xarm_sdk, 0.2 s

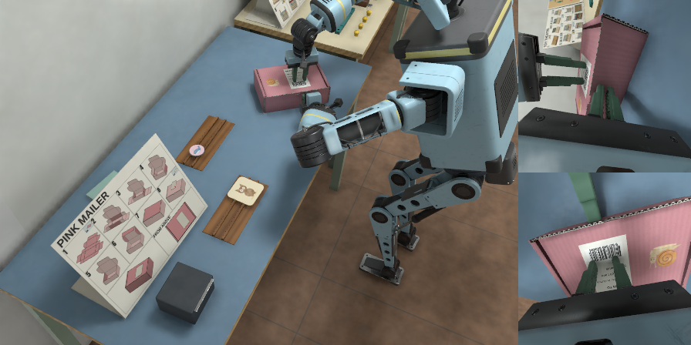R 536 44 890, 4 -4 -100, 72 69 0, 28. L 480 104 858, 66 -67 -36, -25 25 -93, 6. Base. Camera -68 1337 2041, 33 -55 -77, -86 -52 0
right.set_servo_cartesian([536.4, 44.1, 889.9, 180.0, 3.3, 134.0])
right.set_gripper_position(216)
left.set_servo_cartesian([479.6, 104.3, 858.1, -110.8, 0.1, -135.5])
left.set_gripper_position(47)
base.move(0.0, 0.0, 0.0)

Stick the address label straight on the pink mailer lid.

right.set_servo_cartesian([532.5, 48.7, 886.9, 180.1, 3.1, 134.0])
left.set_servo_cartesian([480.3, 104.0, 857.8, -110.8, 0.1, -135.5])
left.set_gripper_position(63)
